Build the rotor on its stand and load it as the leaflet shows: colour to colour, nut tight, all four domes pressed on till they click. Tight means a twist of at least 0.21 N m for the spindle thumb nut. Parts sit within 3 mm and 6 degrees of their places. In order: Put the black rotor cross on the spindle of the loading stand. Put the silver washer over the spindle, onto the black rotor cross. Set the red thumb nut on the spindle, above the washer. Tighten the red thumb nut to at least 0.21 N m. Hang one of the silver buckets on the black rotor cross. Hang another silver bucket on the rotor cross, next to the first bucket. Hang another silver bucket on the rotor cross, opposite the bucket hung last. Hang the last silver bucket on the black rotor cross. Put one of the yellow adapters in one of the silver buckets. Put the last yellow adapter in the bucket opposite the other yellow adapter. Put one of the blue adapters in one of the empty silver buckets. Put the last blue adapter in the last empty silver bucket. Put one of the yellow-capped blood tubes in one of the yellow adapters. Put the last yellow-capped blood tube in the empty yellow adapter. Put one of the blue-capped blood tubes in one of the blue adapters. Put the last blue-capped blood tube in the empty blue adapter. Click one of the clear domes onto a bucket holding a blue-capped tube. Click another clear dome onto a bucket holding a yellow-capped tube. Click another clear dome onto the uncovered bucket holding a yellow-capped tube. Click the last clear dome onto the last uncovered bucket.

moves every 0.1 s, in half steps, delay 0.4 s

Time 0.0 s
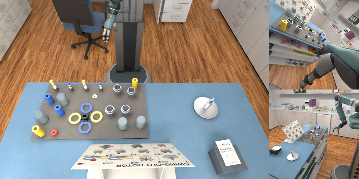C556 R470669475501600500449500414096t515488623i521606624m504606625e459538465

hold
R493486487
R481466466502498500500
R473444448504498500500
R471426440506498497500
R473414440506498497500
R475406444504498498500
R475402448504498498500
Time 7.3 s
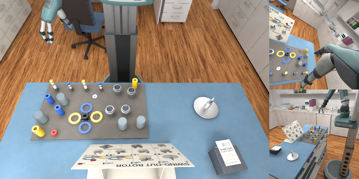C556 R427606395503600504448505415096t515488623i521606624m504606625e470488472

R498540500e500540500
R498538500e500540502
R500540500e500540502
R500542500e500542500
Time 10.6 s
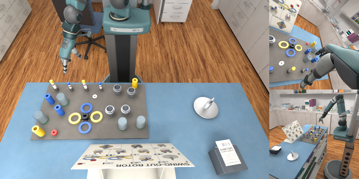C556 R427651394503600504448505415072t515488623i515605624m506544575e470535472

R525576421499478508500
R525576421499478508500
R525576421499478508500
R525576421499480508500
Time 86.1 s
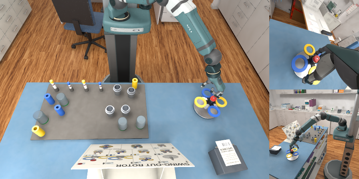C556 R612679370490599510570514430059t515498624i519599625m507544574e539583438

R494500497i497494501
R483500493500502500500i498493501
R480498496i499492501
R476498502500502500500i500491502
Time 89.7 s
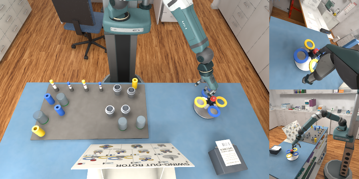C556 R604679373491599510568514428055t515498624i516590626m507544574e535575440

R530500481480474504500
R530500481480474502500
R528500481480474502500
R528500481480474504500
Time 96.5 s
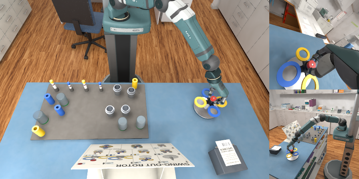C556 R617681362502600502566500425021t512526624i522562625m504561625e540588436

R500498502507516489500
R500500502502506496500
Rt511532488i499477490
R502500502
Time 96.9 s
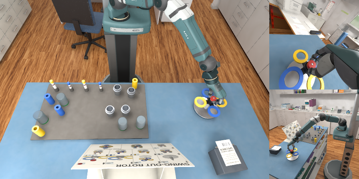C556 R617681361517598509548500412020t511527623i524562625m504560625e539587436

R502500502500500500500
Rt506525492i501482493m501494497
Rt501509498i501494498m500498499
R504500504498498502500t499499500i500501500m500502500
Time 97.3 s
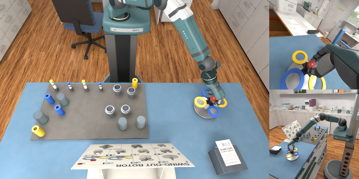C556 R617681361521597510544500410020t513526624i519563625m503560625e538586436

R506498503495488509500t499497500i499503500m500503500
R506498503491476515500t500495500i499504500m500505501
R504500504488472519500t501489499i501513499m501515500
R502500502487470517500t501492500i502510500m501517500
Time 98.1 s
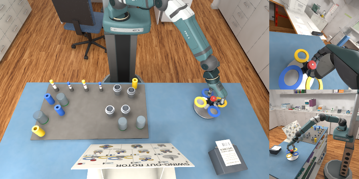C556 R617681362509599506559500419040t514517624i519573625m504571625e539587436

R500498504483470514500
R502500504483470512500
R502500504483472512500
R500500504481472512500
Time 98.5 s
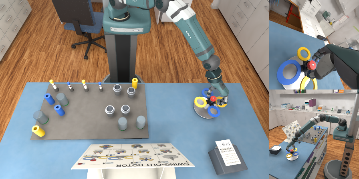C556 R618681362497600496575500434045t515516624i521576625m504577625e540588437

R501500506479472510500
R501500506481474508500
R500500502488484505500
hold
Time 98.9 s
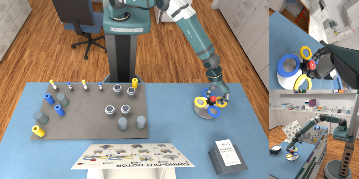C556 R618681362489598481587500452045t515517624i521576625m504577625e541588437

hold
hold
Rt500504500i500495500m500496500
hold
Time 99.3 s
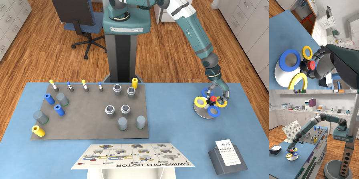C556 R618681362488594468594500465045t515517624i521576625m504577625e541586439

Rt500504500i500495500m500496500
Rt500503500i500495500m500496500
Rt500503500i500495500m500496500
Rt500503500i500495500m500496500
Rt500503500i500495500m500496500
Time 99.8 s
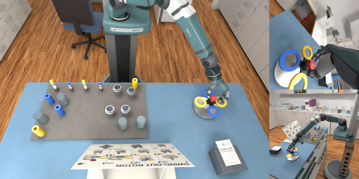C556 R618681362488594469594500465038t515520624i521572625m504573625e541586439

Rt500503500i500495500m500496500
R500500500502502500500t500499501i500499500m500496501
R498500500508512495500t500498500m500496500
R498500498515522493500m500495500
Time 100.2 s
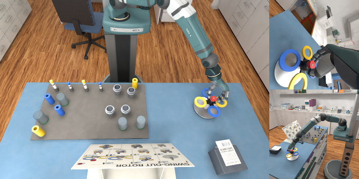C556 R618681362488594469594500465029t515523624i521566625m504568625e541586439

R498498496519526490500m500495500
R498498496519528490500t500508499i500494499m500498499
R498500496519528488500t502521495i499486496m500495497
R498500496519530488500t503532489i499479492m501490495
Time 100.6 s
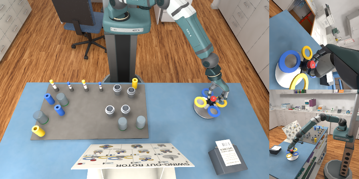C556 R618681362489596473592500460028t515522624i521566626m504564625e541586438

R496500496517530488500t504531489
R496500496515528487500t504525493i499484494m500492497
R496500496515530485500t505528491i499482493m500490496
R496500496515530485500t505531489i499480492m500489496
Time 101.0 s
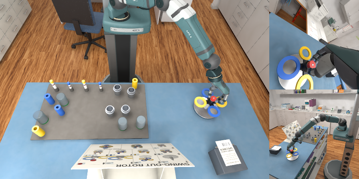C556 R618681362493599490581500441023t514525624i521563625m504562625e541588437

R494500497515530485500t506532487i499479491m501488495
R494500497513530483500
R494500497510528481500t508531488
R494500497511526483500
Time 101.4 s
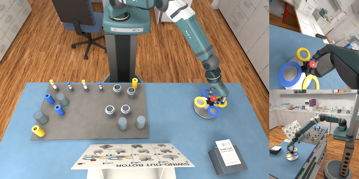C556 R618681362503600502566500425021t513526624i522562625m504563625e540588436

R496500498507518489500
hold
hold
R498500498500500500500t507524492i497484494m500491496
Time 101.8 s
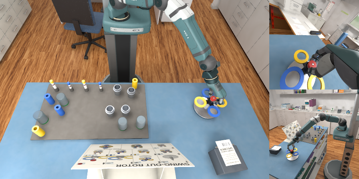C556 R617681362517598509549500413020t512527624i524562625m504563625e539586436

R498500500500498502500t502508498i499495498m500497499
R500498500495488509500t500499500i500501500m500501500
R502498500491478515500t500497500i500503500m500503500
R504498502489474517500t500495500i500504500m500505500
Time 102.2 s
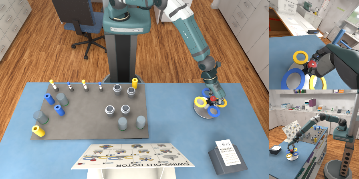C556 R617681362521597510544500410020t512527624i524561625m504563625e539586436

R504500502487472517500t501489500i500514500m500513500
R502500502485470515500i498512500m501511500
R502500504485470515500t502496500i498507500m501507500
R504498504485472515500t501501500i498501500
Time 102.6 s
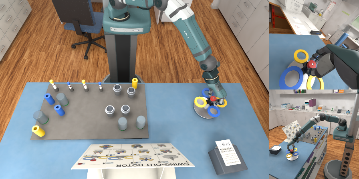C556 R617681362512599508554500416026t513524624i524565625m504565625e539587436

R504500504485472513500
R503500506483472514500
R503500506483470512500
R503500506483472512500
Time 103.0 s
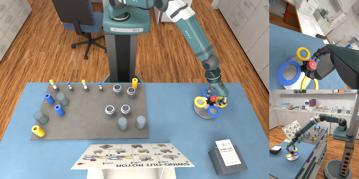C556 R617681362499600498571500430046t514516624i522576625m504577625e540588436

R500500504481472512500
R500500502479472510500
R498500504481474508500
R498500504488484505500
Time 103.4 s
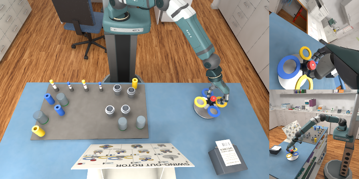C556 R618681362491598485585500447044t515517624i522576626m504577625e541588437

hold
hold
Rt501505500i500495500m500496500
hold
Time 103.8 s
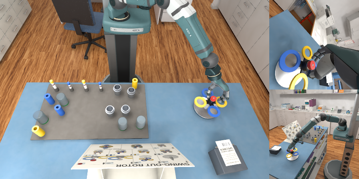C556 R618681363488594469594500465044t515517624i522576626m504577625e541586439

Ri500495500m500496500
Rt500503500i500494500m500496500
Rt500503500i500495500m500496500
Rt500503500i500494500m500496500
Rt500503500i500494500m500496500
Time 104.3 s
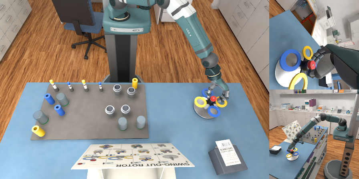C556 R618681363488594469594500465038t515520624i522572626m504574625e541586439

Rt500503500i500494500m500496500
R500500498502502500500t500499500i499499499m500496500
R500500498510512495500m500496500
R500498496517522492500m500496500
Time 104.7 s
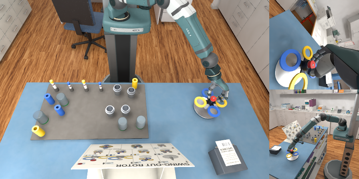C556 R618681363488594469594500465029t515524624i522566626m505569625e541586439

R497498494519526490500t500501500i500499500m499500500
R497498494519528490500t501514497i500491498m500497498
R498500496519528488500t502527492i499483494m500493496
R498500496517528488500t503529490i499480492m500491496
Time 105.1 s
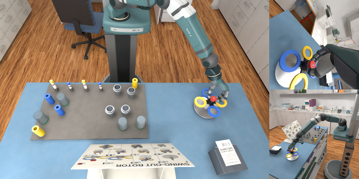C556 R618681363488595472592500462027t515523624i521565625m505564625e541586439

R498498496517530486500t504529490
R495498494517530486500t506532488i499479492m501491497
R495498494515530485500t508532488
R493500495513530485500
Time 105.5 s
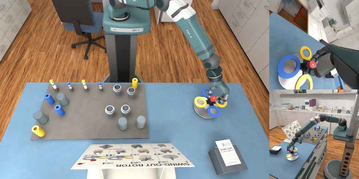C556 R618681362492599488583500444022t514526624i521563625m504563624e541588437

R493500495513530485500t510532487m500490496
R494500497513530483500
R494500497512530481500
R494500497511528483500
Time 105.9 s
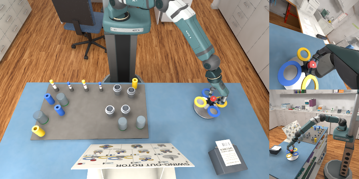C556 R618681362501600501568500427021t511526624i522562625m504563624e540588437

R496500496507516489500
R496500498t511531488i498478491
hold
hold
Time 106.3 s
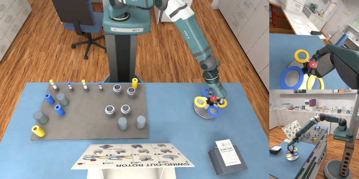C556 R618681362515598509551500414021t511527623i522562625m504563624e539587436

Rt509524492i497484493m500492497
R498500498500500500500t503508498i498495498m500497499
R500498498497490506500t500499500i500501500m500501500
R502498500491478515500t500497500i501503500m500503500
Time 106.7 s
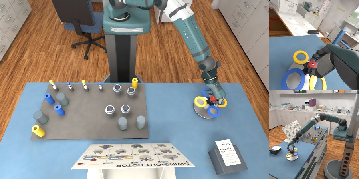C556 R617681362520597510545500411021t511527623i523562625m504563624e539586436

R502500502489474517500t500496500i501504500m500505500
R502498502487472517500t502490500i500514499m500512500
R502500502487470517500t503492501i499511500m500509501
R504500502487470515500t503496501i498507500
R504500504485472513500
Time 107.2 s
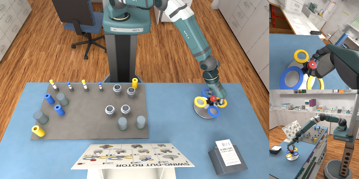C556 R617681362512599508554500416027t511524623i523565626m504566624e539587436

R502500504485472513500i499500500m501501500
R500498504483470514500
R502500504483470512500
R502500504481472512500
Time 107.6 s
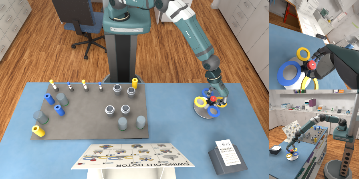C556 R618681362499600499571500430045t514516624i522577625m503575625e540588436

R501502506481472510500
R501500506481472510500
R501500506481474510500
R500500502488484505500
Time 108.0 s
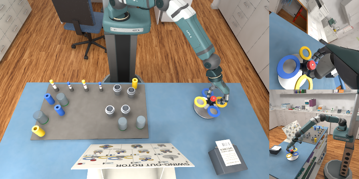C556 R618681362491598485585500447045t514517624i521577625m504576625e541588437

hold
hold
Rt501505500i500495500m500495500
hold
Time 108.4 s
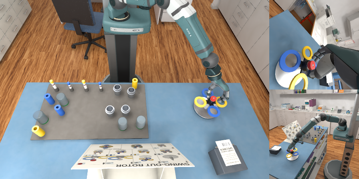C556 R618681363488594469594500465045t514517624i521577625m504576625e541586439

Rt501505500i500495500m500495500
Rt500505500i500495500m500495500
Rt500504500i500495500m500495500
Rt500504500i500495500m500495500
Rt500499500i500495500m500495500
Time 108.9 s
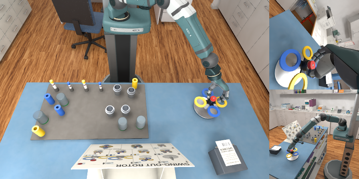C556 R618681363488594469594500465038t515520624i521573625m504573625e541586439

Ri500495500m500495500
Ri500499500m500495500
Rm500495500
Rt500508499i500495499m500498499
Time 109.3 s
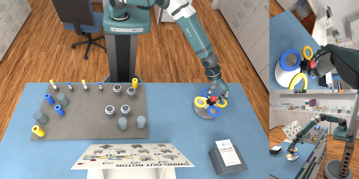C556 R618681363488594469594500465028t515524625i521567625m505567625e541586439

Rt502522495i499486496m500495497
Rt503533489i499479492m500490495
Rt503527491i499483494m500491496
R500498500500502498500t502523492i499484494m500492496
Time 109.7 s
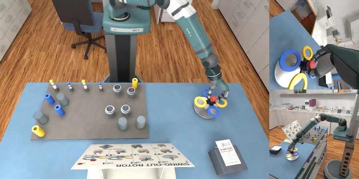C556 R618681362488594469594500465026t515522625i521565626m504562626e541586439

R500498496508512495500
R499498494517522492500t503527491i499482493m501491496
R497496494521528492500t505530489i499481492m501490496
R497496494519528490500t506534487i499479492m501489496
R495498494517528488500
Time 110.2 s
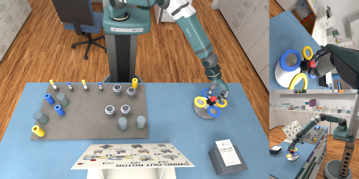C556 R618681363489594469594500465022t515526624i521563625m504562625e541586439

R495498494517530488500t508534487
R495498494517530486500
R496498496517530486500
R496498496515530487500t512533487i496480491m500489495
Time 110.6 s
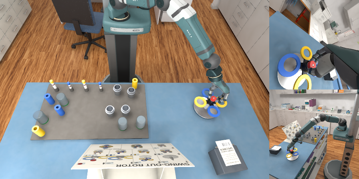C556 R618681362490598484586500448021t512525624i523561625m505562625e541588438

R496498496515530485500
R496498496514530483500
R496498498513530483500t516533487
R494498497513528483500
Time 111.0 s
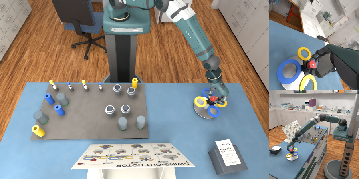C556 R618681362498600498572500431020t509527624i524561625m505562625e540588437

R492500497511528483500
R494500497507518487500
hold
hold
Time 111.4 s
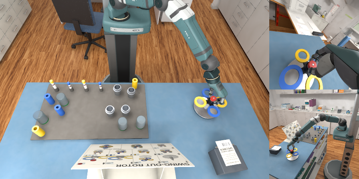C556 R618681362511599507555500417020t512527624i524560625m504563625e539587436

hold
hold
R496498496t513533487i496480491
hold
